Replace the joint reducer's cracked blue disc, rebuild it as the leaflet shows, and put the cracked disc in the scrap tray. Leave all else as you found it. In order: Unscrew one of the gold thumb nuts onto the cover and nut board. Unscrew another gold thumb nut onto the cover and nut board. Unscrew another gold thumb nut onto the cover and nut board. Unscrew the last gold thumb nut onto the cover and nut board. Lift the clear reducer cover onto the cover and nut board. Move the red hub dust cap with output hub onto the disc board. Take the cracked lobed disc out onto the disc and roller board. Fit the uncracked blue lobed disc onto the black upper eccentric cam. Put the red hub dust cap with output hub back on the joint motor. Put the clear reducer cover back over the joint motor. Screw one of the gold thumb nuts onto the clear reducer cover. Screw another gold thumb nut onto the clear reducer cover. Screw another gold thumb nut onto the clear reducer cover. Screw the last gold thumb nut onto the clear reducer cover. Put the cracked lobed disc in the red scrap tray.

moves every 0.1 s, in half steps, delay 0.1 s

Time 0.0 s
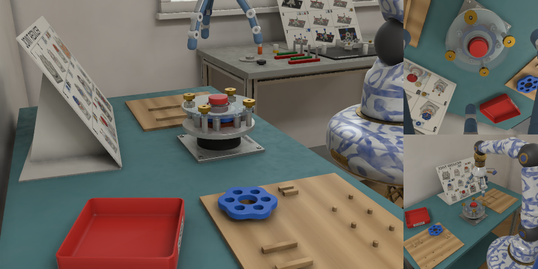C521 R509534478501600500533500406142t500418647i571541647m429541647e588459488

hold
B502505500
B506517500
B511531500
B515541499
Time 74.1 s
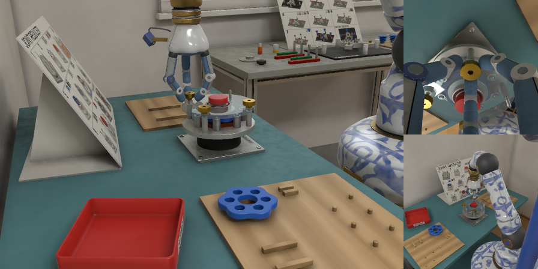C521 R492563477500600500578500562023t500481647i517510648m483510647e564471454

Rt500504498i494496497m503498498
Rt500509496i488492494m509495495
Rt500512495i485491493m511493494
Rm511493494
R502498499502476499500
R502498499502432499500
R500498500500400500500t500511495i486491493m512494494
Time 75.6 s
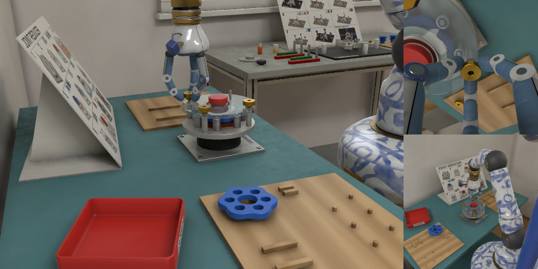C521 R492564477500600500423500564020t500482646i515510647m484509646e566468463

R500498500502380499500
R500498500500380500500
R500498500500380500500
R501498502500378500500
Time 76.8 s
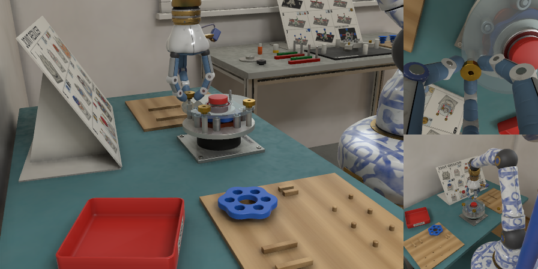C521 R492563478500600500541500409020t500482646i515509647m485509646e567468476

R500500500500386500500
R500498500500412500500
R501496502500458500500
R501494502
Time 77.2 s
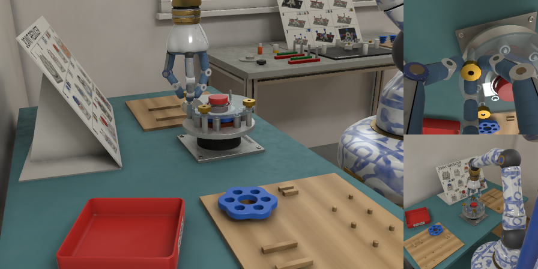C521 R492563477500600500594500466020t500482646i515509647m485509646e567469480

R500494500t500512495i485489492m514493493
R500494500t500510496i488490493m512495494
hold
Ri487491493
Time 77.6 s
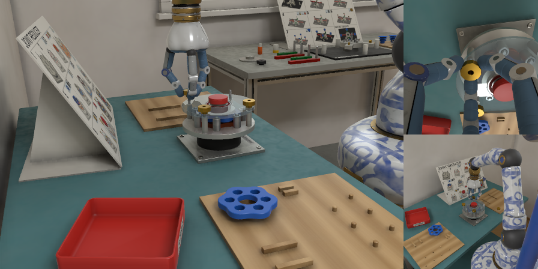C521 R492562478500600500595500470020t500482646i516509647m485509646e568469481

Rm511494495
hold
R501490502
R502474503500502500500
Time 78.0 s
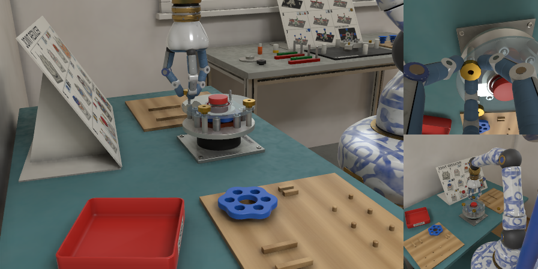C521 R492562478500600500595500470020t500482647i516509647m485509646e568469481

R506464522500522500500
R515466552500552500500
R520478575500580500500t500511495i486491492m512492493
R524492584500600500500t500513494i484490491m513491492
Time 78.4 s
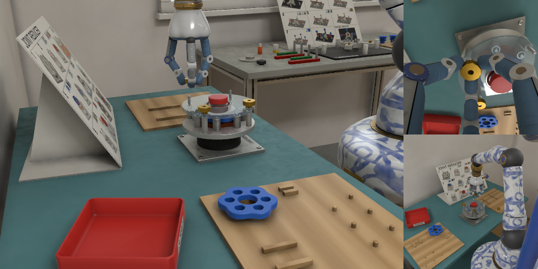C521 R494556483500600500588500453020t500482647i516509647m485509646e571467480

R525504586499612498500t500514494i482489490m515491491
R525514586499614498500t500515493i482489489m516491491
R524524584500616500500
R523532580500616500500
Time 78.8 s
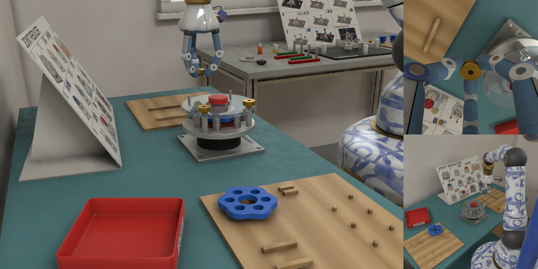C521 R499556501500600499528499404020t500482647i515509647m485508646e573466482

R522540578500618500500
R520546575500614500500
R522548573500616500500
R521550569500614500500
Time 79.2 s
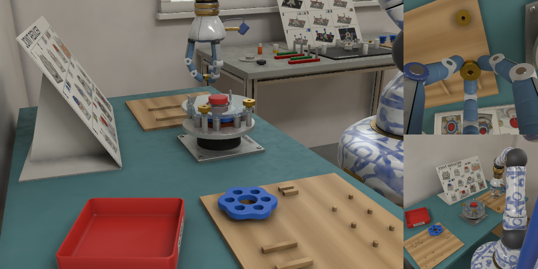C521 R504565518499600499445499417019t500482646i515509647m485508646e570468486

R518556564502614499500
R516564556500614500500
R511562540500598500500
R506552522500568500500
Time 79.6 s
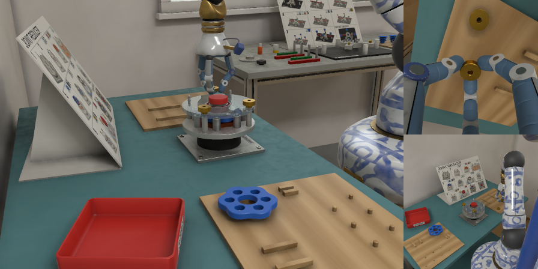C521 R508577532500600500401500487019t500482646i515509647m485508646e564474489

R502538508503538501500
R501528502503516501500
R502516499
R500510500t500513494i485489491m514492492
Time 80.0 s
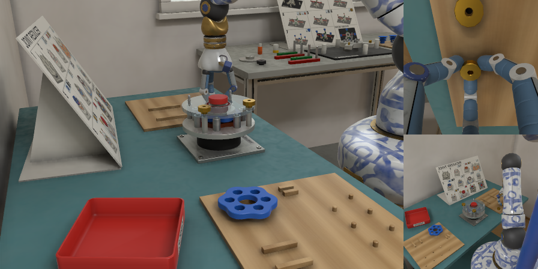C521 R508586535500600500402500522019t500482646i515509646m485508646e559477490

Rt500514493i483488490m516491491
hold
hold
Rt500507497i491494496m508495496
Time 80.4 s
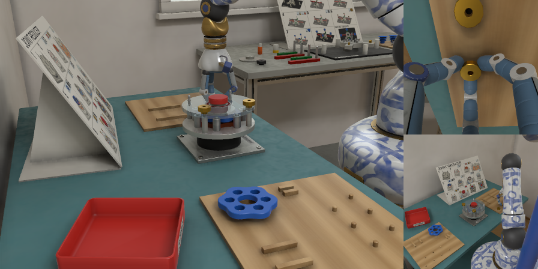C521 R508586535500600500402500522019t500482646i515509646m485509646e559477490

R500508500t500500501i500500501m501500500
Rt500499500i501501500m499501500
Rt500498500i502501500m499501500
Rt500497500i502501500m499501499
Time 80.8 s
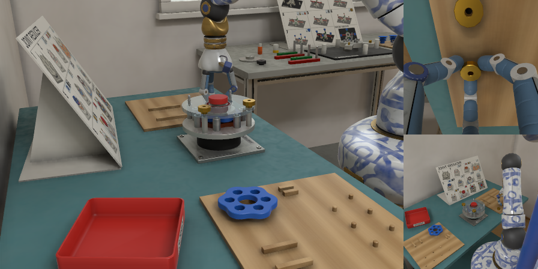C521 R508586535500600500402500522022t500482646i516510646m483510646e559477490

Rt500496501i503501501m498501500
Rt500490501i509505501m493504500
R500496500t500488501i511506501m492505501
R501480497t500487502i512506502m491505501
R502454487500510500500t500494501i507503501m497502501
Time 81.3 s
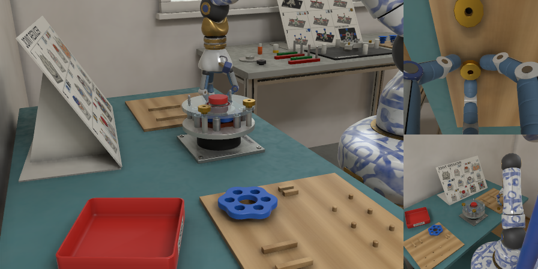C521 R509586535500600500402500522034t500474646i521512646m478513646e559477490

R505432471498530501500t500501500i501500500
R511422446498552501500t500503500i498499500m502499500
R516424422500572500500t500503500i497499500
R518428404499584498500
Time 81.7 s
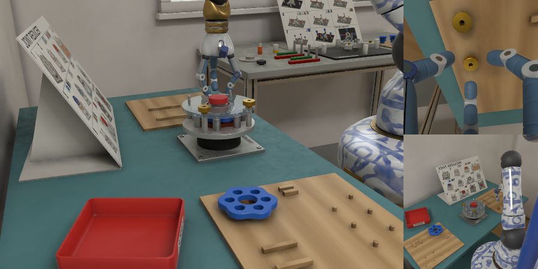C521 R510573529499600500409499542044t500470647i526515647m475515647e565471484

R520432399499586498500
R522440395497588499500
R522452388497588499500
R525468384497586499500
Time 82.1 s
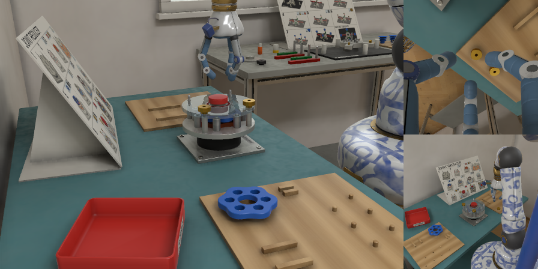C521 R514559508499600501451499587041t500472647i524514647m476514647e579462471

R524482382497586499500
R524490379497588499500
R524494379496588498500
R523506392496584498500
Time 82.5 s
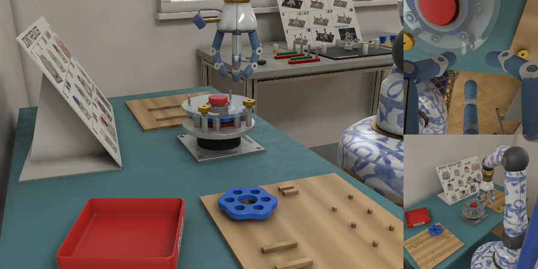C521 R519554483499600501514499599040t500472647i524514647m476514647e592458466

R520520407497578499500
R513530438497558499500
R506534468499534498500
R499534491500516500500
